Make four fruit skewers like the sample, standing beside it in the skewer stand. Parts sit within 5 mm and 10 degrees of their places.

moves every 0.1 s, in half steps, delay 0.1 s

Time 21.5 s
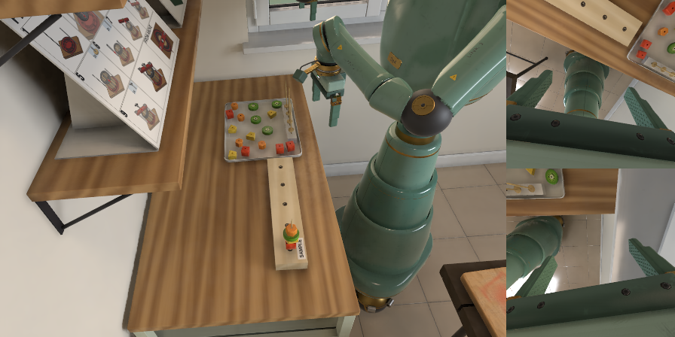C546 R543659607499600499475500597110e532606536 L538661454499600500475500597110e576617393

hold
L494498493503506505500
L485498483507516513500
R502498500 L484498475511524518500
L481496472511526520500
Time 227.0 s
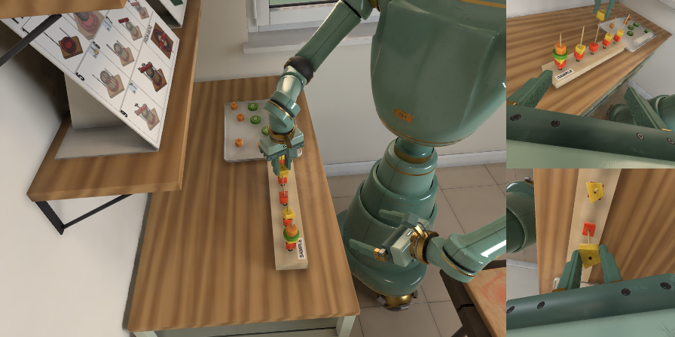C546 R508695432501600500412501453027e525656501 L556690378440545566574500568110e652660377

R500506502
R502508500
R502510500e509508496
R502510500
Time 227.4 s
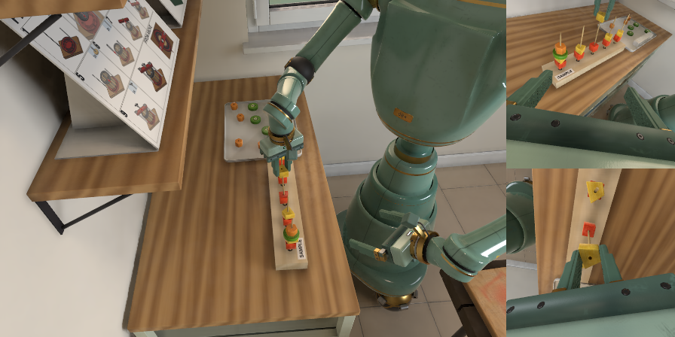C546 R508697432501600500412501453027e526657501 L556690378440545566574500568110e652660377

R502510501
R502510501
R502512500
R502510500
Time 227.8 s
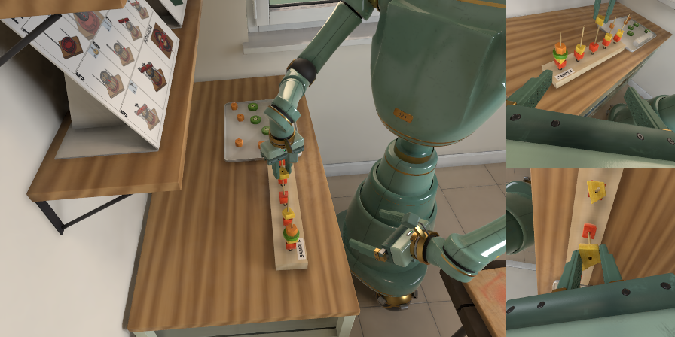C546 R509699432501600500412501453027e527658501 L556690378440545566574500568110e652660377

R502510500
R504510499
R504510499
R504510499
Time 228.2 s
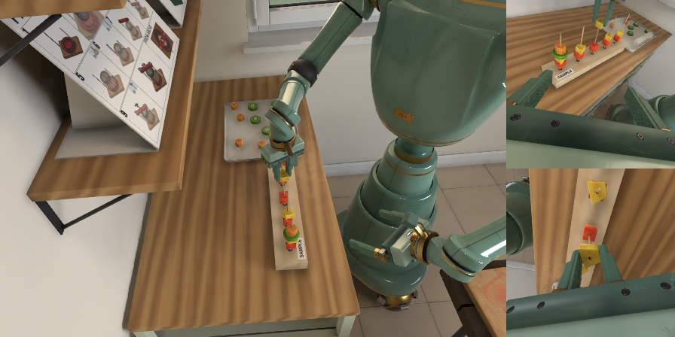C546 R509702432501600500412501453027e528659501 L556690378440545566574500568110e652660377

R504512499
R504512499
R502510501
R502510501
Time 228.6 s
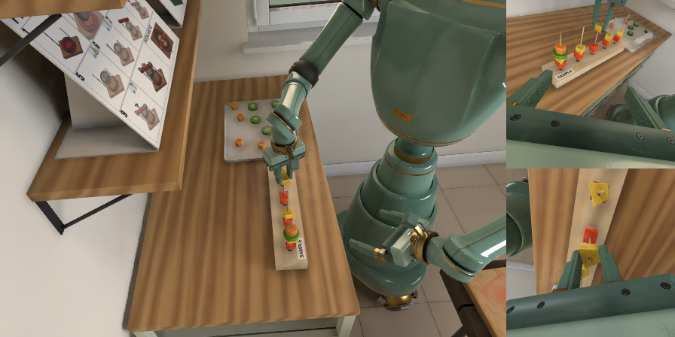C546 R510704432501600500412501453027e529660501 L556690378440545566574500568110e652660377

R502510500
R502510500
R500510500
R500510502
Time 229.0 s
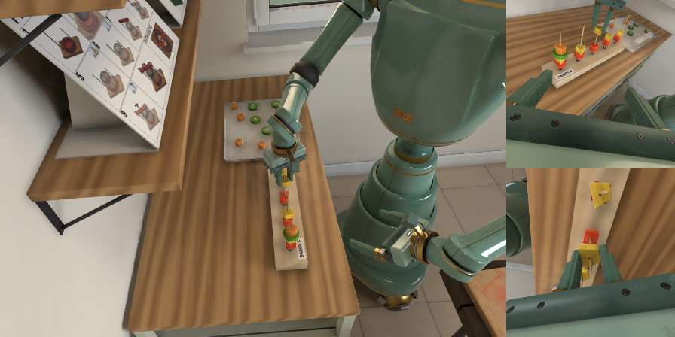C546 R510707432501600500412501453027e530660501 L556690378440545566574500568110e652660377

R500510502
R500512500
R500512500
R502510500
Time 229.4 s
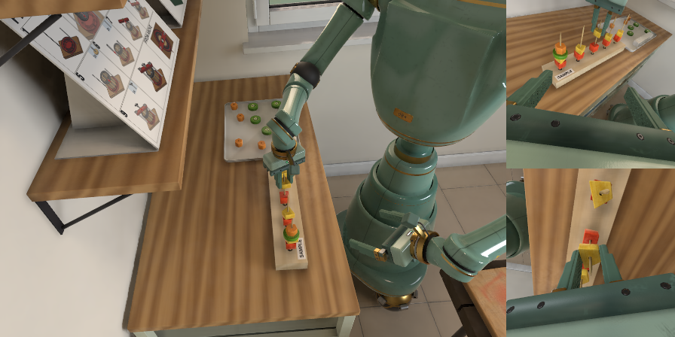C546 R510709432501600500412501453027e530661501 L556690378440545566574500568110e652660377

R502510501
R500510502
R500510500
R502510500
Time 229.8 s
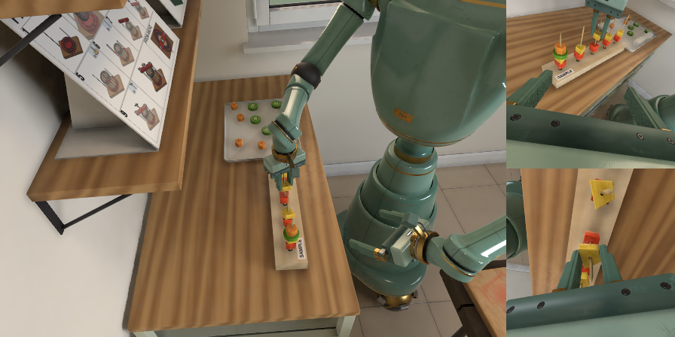C546 R510712432501600500412500453027e531661501 L556690378440545566574500568110e652660377

R502510500
R500510500
R500510502
R500510502
